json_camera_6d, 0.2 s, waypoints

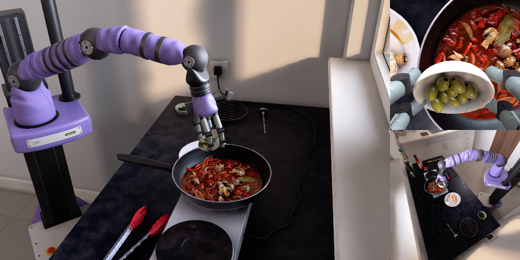R 48 32 1152, 20 91 36, 28 29 -91, 71, tips 19 -45 146, 18 42 146, -18 40 146, -18 -43 146. Camera 769, -4 -87 -49
{"arm": {"position": [0.048, 0.032, 1.152], "rotation": [0.938, -0.282, 0.202, 0.284, 0.293, -0.913], "gripper": 0.071, "thumb": [0.019, -0.045, 0.146], "index": [0.018, 0.042, 0.146], "middle": [-0.018, 0.040, 0.146], "ring": [-0.018, -0.043, 0.146]}}

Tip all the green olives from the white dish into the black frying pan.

{"arm": {"position": [0.102, 0.074, 1.122], "rotation": [0.848, -0.526, 0.067, 0.216, 0.227, -0.950], "gripper": 0.057, "thumb": [0.019, -0.040, 0.147], "index": [0.018, 0.030, 0.145], "middle": [-0.018, 0.027, 0.145], "ring": [-0.018, -0.028, 0.145]}}
